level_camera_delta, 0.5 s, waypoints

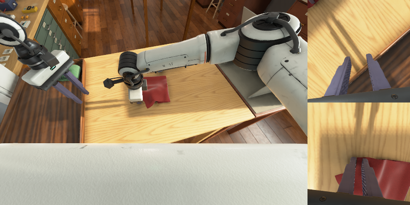R -74 493 303, -2 99 17, -12 -17 98, 13. L -294 400 262, 17 98 -5, -32 0 -95, 35. Base. Head 0 60. Camera 507, 0 86 50, 100 0 0

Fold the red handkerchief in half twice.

R499503509502500500492 L500501501500500500500 B500500500
